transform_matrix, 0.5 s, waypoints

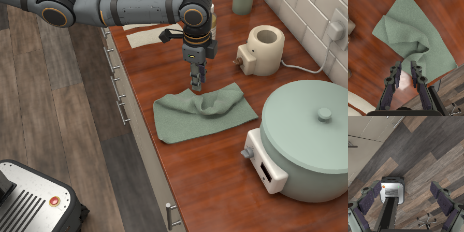R 641 -217 944, 0 0 -100, 0 -100 0, 106. L 669 386 964, 7 -1 -100, 4 -100 1, 22. Camera 916 -246 1707, -28 53 -80, 90 43 -3
right matrix: 1.000 0.000 -0.003 0.641 0.000 -1.000 0.000 -0.217 -0.003 0.000 -1.000 0.944; gripper: 0.106
left matrix: 0.997 0.042 0.066 0.669 0.043 -0.999 -0.009 0.386 0.066 0.012 -0.998 0.964; gripper: 0.022

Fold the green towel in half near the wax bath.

right matrix: 1.000 0.000 -0.001 0.641 0.000 -1.000 0.000 -0.216 -0.001 0.000 -1.000 0.945
left matrix: 0.975 0.216 0.060 0.626 0.218 -0.975 -0.035 0.398 0.051 0.047 -0.998 0.905; gripper: 0.041
